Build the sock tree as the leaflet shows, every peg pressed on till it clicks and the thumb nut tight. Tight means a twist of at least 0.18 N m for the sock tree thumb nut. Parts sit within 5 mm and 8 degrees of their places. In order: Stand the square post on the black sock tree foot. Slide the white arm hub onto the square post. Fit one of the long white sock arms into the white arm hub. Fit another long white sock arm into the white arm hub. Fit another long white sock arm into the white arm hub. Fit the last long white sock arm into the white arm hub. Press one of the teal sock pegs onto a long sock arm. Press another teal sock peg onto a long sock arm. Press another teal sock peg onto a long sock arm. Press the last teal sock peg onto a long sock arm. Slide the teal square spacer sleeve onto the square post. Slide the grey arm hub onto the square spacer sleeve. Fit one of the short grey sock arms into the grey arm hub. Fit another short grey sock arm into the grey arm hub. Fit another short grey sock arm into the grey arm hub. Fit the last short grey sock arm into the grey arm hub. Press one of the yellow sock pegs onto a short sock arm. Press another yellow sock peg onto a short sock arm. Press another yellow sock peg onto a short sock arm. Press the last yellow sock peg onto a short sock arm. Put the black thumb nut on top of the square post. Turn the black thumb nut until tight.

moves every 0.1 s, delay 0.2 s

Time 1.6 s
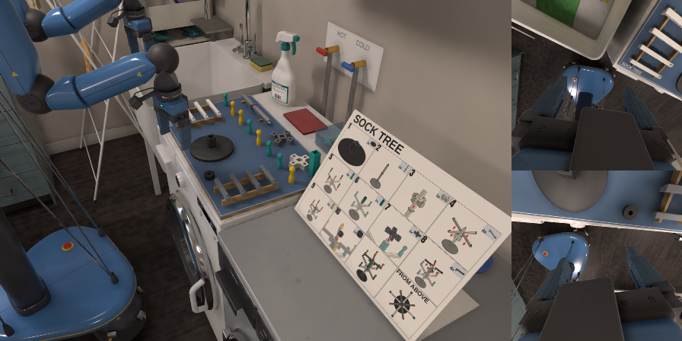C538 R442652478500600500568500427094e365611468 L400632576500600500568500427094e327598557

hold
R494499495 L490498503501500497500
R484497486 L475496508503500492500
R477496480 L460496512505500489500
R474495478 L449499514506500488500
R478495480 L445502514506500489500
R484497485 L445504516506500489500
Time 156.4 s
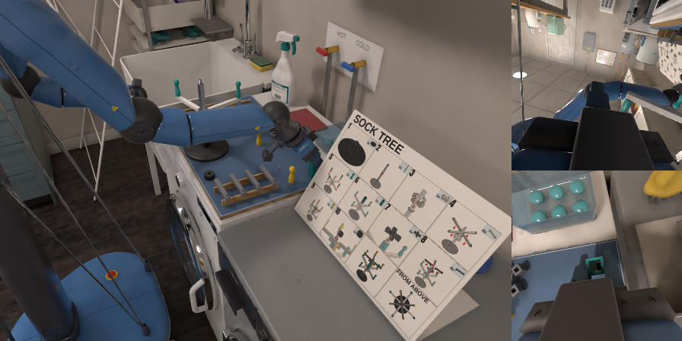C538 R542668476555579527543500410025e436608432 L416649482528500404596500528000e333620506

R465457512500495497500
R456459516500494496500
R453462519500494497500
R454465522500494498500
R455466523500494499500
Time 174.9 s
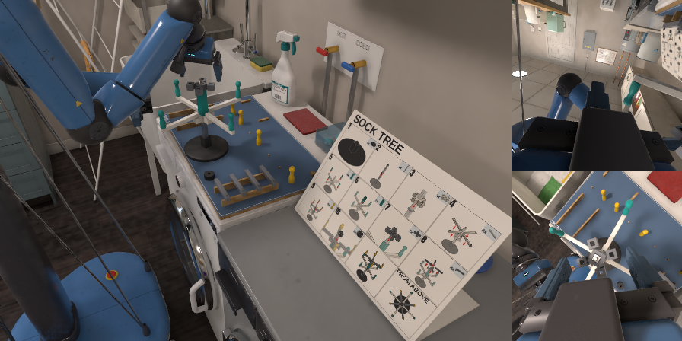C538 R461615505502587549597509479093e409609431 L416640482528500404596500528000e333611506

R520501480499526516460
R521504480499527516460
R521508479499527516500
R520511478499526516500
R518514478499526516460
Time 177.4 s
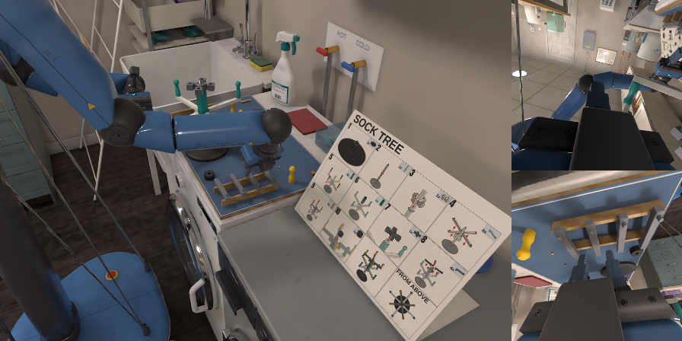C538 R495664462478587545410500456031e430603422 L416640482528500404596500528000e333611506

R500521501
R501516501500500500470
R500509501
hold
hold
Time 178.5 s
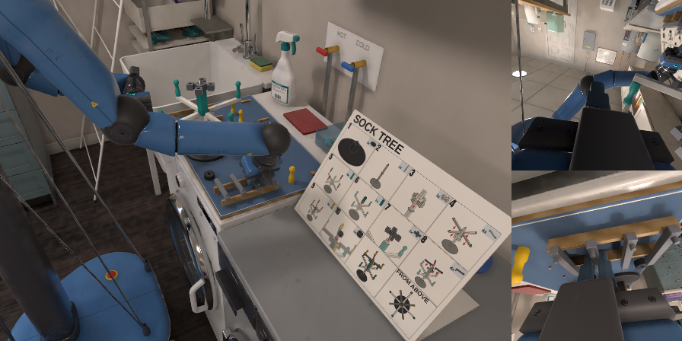C538 R495673462478587545410500456011e432602422 L416640482528500404596500528000e333611506

R498484499501500499500
R496467498502501499500
R488459498505505498500
R478456499508508496500
R470456506508511496500
R467458514506513498500
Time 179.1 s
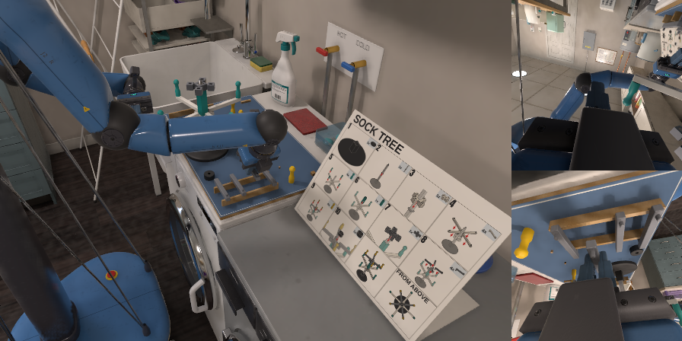C538 R493662462482585549409504459011e425605420 L417640482528500404596500528000e333611506

R466461520504512500500
R468462524503511501500
R471461526502510502500
R473459525500510502500
R474458525499509503500
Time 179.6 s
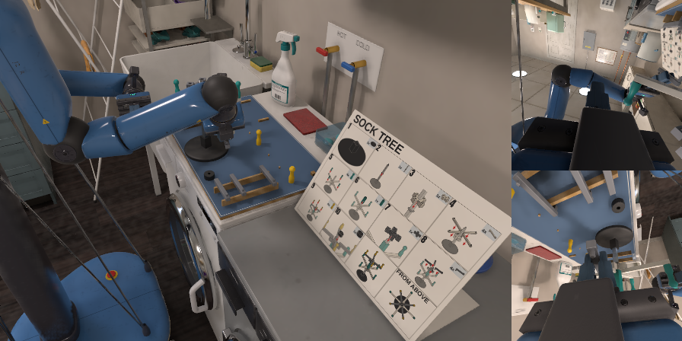C538 R476639469498581559402511481011e402611417 L416640482528500404596500528000e333611506

R477458524499508504500
R480461524498508504500
R482466525496508504500
R486483523495507505500
R490499520495505504500
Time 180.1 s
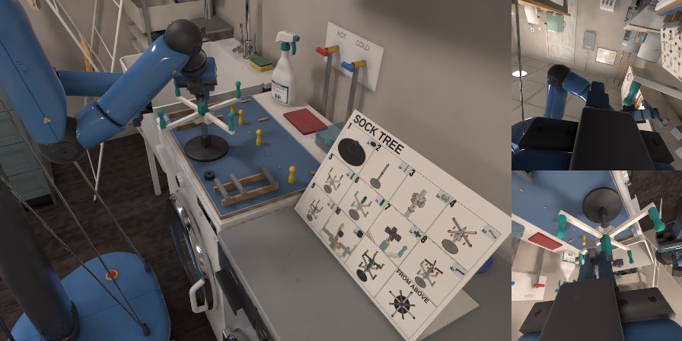C538 R463616483504582556400506498011e401611419 L416640482528500404596500528000e333611506

R495507512497502502500
R499510503
R500508499
R500505499
R500502500
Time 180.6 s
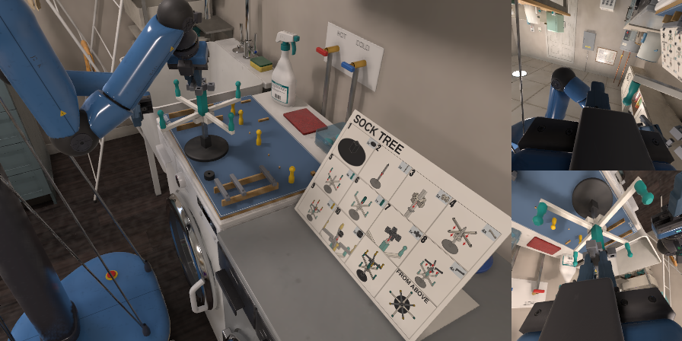C538 R458615491503586550400500506011e404611424 L416640483528500404596500528000e333611506

hold
hold
hold
R499502500
R499504500
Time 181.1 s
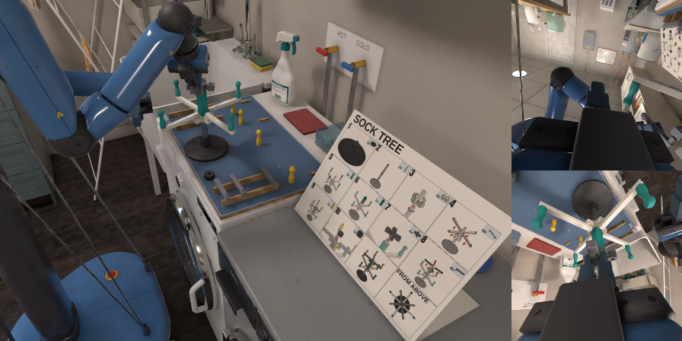C538 R458616491503586550400501506011e403611423 L416640482528500404596500528000e333611506

R499504500501500501500
R500504500
R500505500
R499505500
R499506500
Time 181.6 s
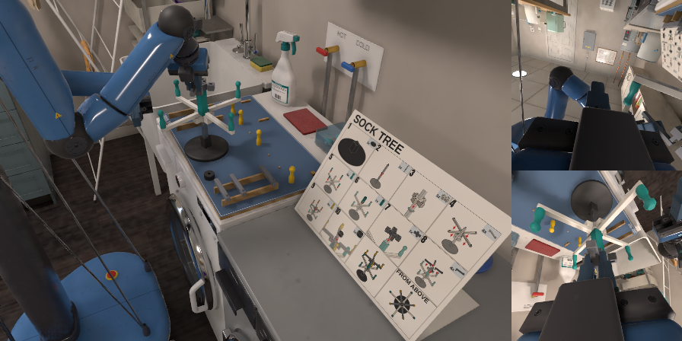C538 R458618491503586551400500506011e402611422 L416640482528500404596500528000e333611506

R500507500
R500507500501500499500
R500506500
hold
hold
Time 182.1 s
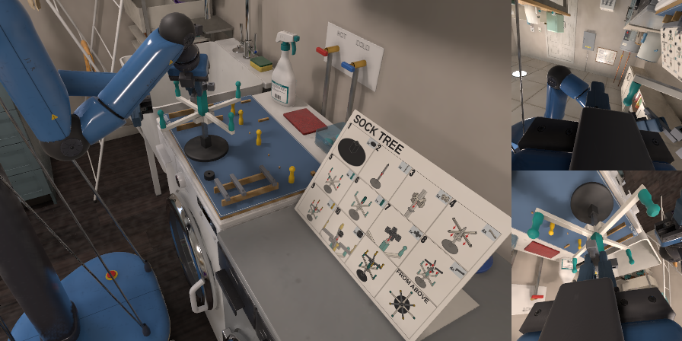C538 R458622491503586551400500506011e400611421 L416640482528500404596500528000e333611506

hold
R500501500500500500515
hold
hold
R500500500
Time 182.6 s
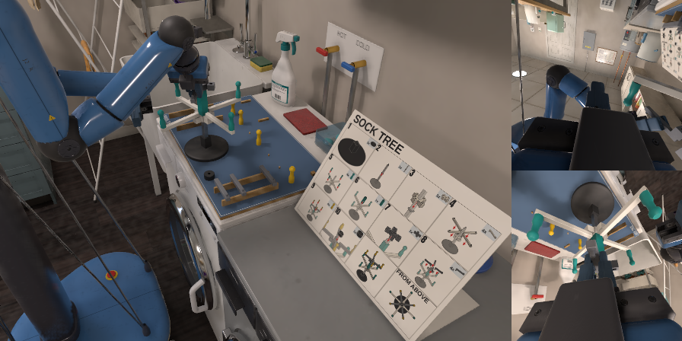C538 R458622491503585552400500506011e399611420 L416640482528500404596500528000e333611506

hold
hold
hold
hold
R503486499499500498500
R510474496498500495504
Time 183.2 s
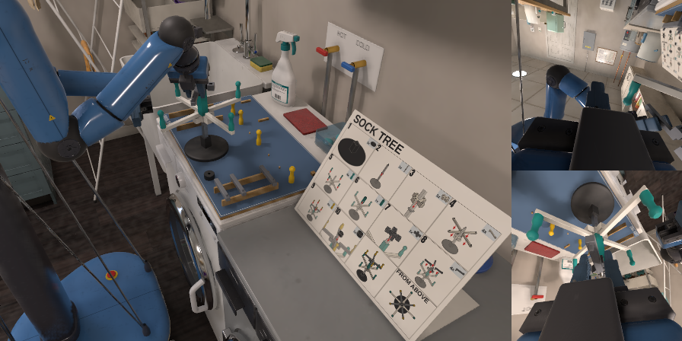C538 R458622491503585552400500506026e399611420 L416640482528500404596500528000e333611506

R528479486494498490500
R546493476489497486500
R552509473485496487500
R550521473482494490500
R545532476480493494500
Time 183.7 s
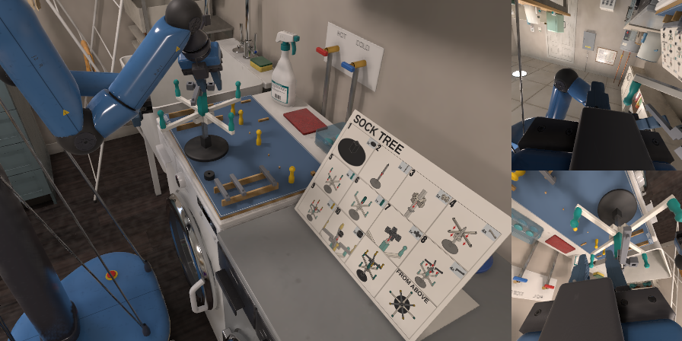C538 R472615484517589542402518501030e407610425 L416640482528500404596500528000e333611506

R540540478479493496500
R535545480479492498500
R531548481480491501500
R528550482482491503500
R525550483483491503500
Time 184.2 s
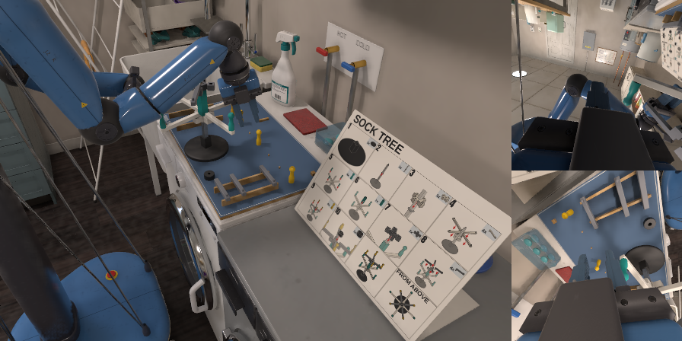C538 R495636472520598509405521479030e417607429 L416640482528500404596500528000e333611506

R520546485483491504500
R515540487485491505500
R510530491489493504500
R505522494492495503500
R502511497496497501500
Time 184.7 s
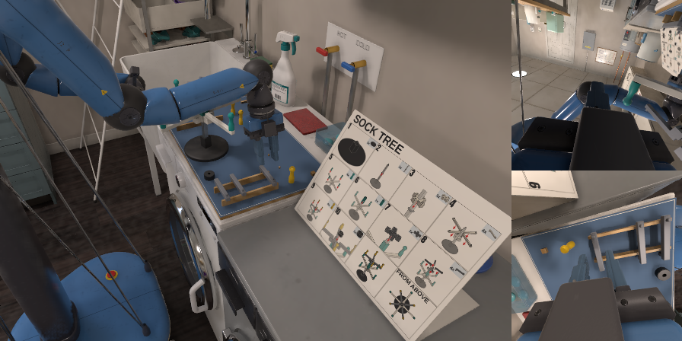C538 R507660463512598482409504460030e429602435 L417640482528500404596500528000e333611506

hold
hold
R500512500
R501523500
R501522500
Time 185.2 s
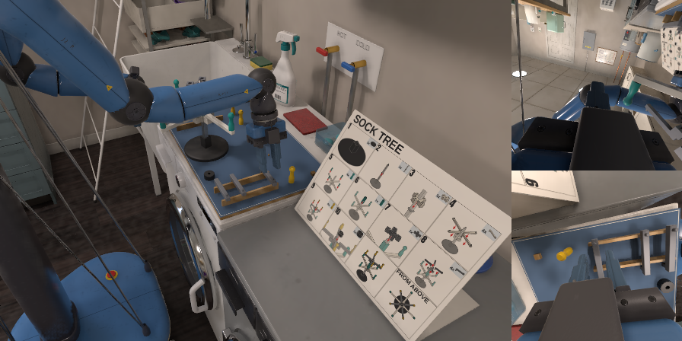C538 R508665462511597477410500456030e432600437 L416640482528500404596500528000e333611506

R500515500500500500470
R499508500
hold
hold
hold
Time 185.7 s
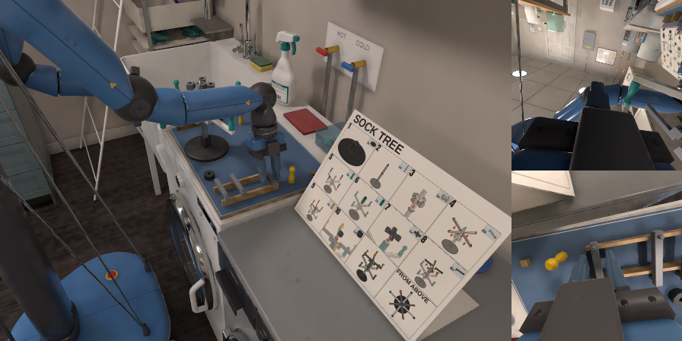C538 R508674462511597477410500456025e433598438 L417640482528500404596500528000e333611506

R500500500
hold
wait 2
R499483501501498500500
R498465503503493499500
R494455510506484499500
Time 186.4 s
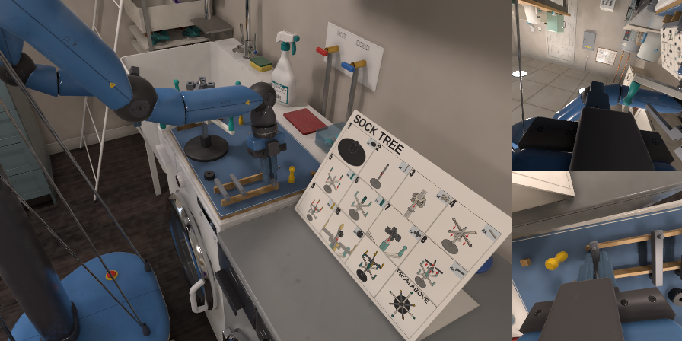C538 R508674462511597477410500456011e433598438 L416640482528500404596500528000e333611506

R490452519509475499500
R488454526509470498500
R487458531508468497500
R486461535507467497500
R486462537506468496500
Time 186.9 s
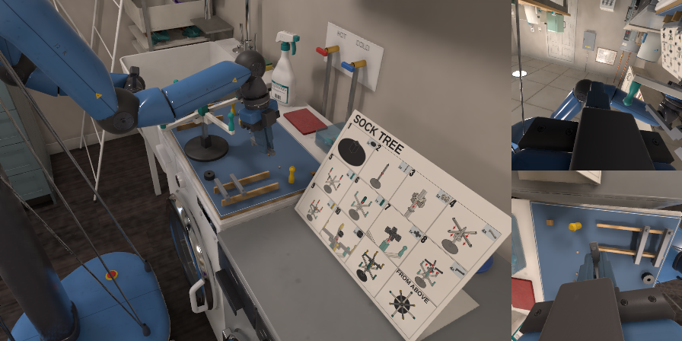C538 R504651470519598495431510429011e424604434 L416640482528500404596500528000e333611506

R486463537504468495500
R486465536503468494500
R485468535502468494500
R485471534501468494500
R484474533501468493500
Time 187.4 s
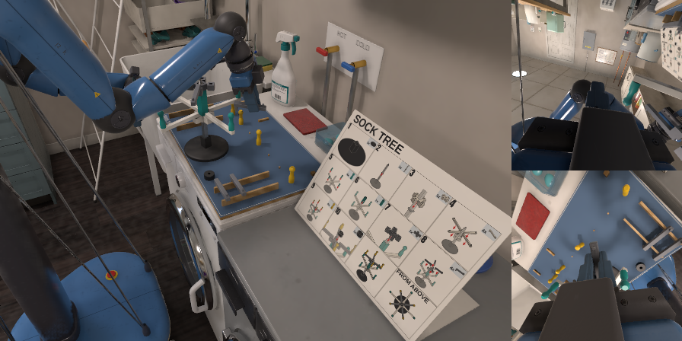C538 R496630490524595518486521403011e422604436 L417640482528500404596500528000e333611506

R482476532500468493500
R478479530499469493500
R475481528498469493500
R471484526497468493500
R467486524497468493500
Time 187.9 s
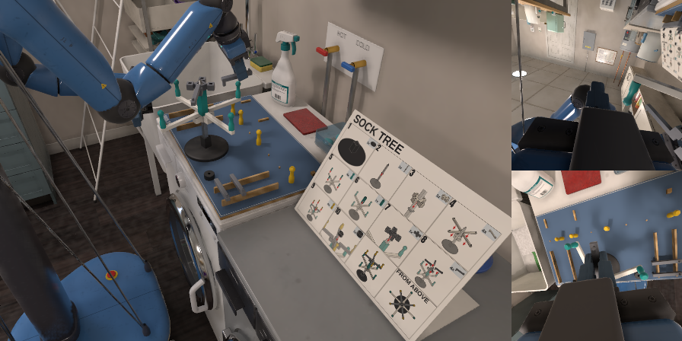C538 R486616508521592532547519414011e423602443 L417640482528500404596500528000e333611506

R465489523497469494500
R465493521497469495500
R469498517496469495500
R474502514496471496500
R482505509496476498500
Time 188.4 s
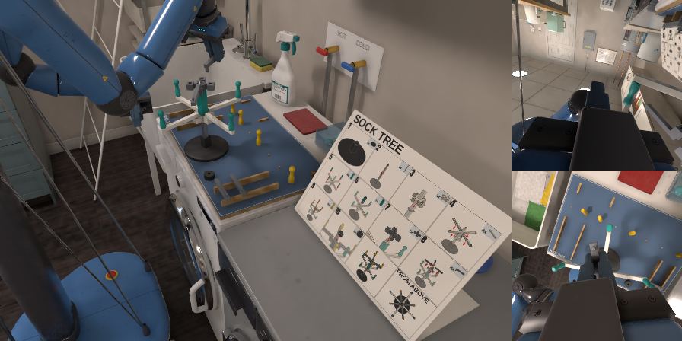C538 R468609521512592537590506456011e420600449 L416640482528500404596500528000e333611506

R491507505497482499500
R496509502499490499500
R499510501
R501508500
R500504500
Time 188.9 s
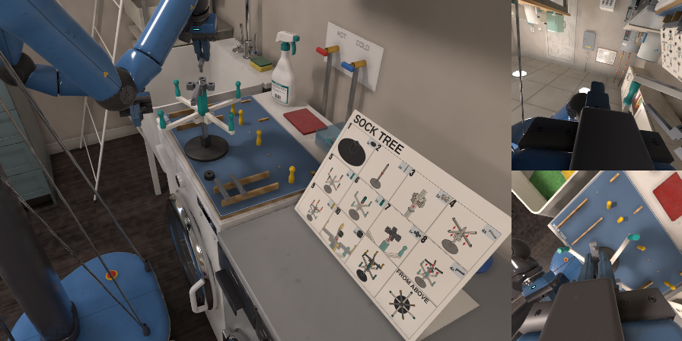C538 R460612526502594534600500495011e419600451 L416640482528500404596500528000e333611506

R500502500
hold
hold
hold
R500502501497500501500
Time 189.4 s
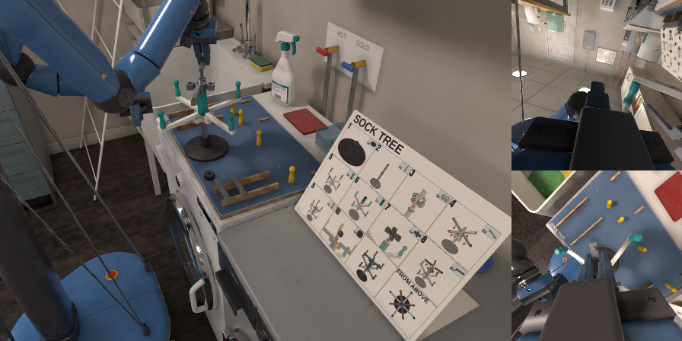C538 R460615526502594534600500494011e418600451 L416640482528500404596500528000e333611506

R500504503495500501500
R500505503
R500504501
R499505499499500500500
R499506499
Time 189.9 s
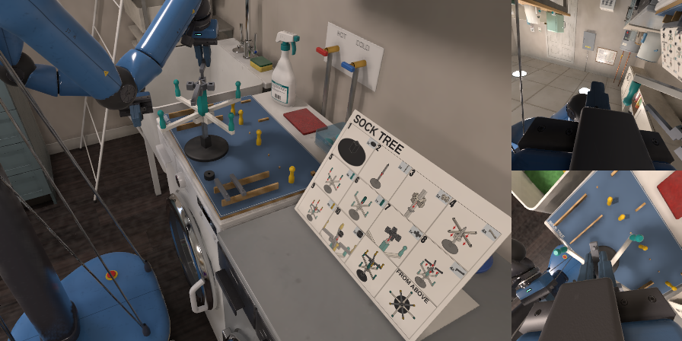C538 R460617527501595530600500494011e419599453 L416640482528500404596500528000e333611506

R500508500499500500500
R500510501498500500500
R500510501497500500500
R500508501496500500500
hold
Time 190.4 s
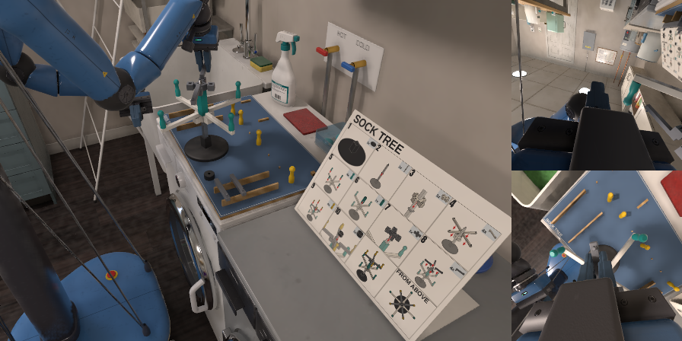C538 R460621527501596527600500494011e418600452 L416640482528500404596500528000e333611506

hold
hold
hold
hold
R500501500
